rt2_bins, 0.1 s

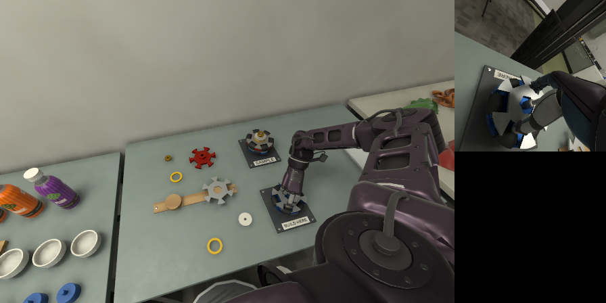R 279 -394 68, 5 5 -100, -70 71 0, 68, tips 13 0 105, 19 81 106, 5 80 105, -8 36 47, -18 35 43. Base. Head -31 50. Camera 116 -43 690, 55 -33 -77, -51 -86 0

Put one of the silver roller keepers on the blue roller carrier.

0 128 128 127 128 128 128 87 128 128 128 128 128 128 128 128 128 128 128 128 128 128 128 128 128 128 128 128
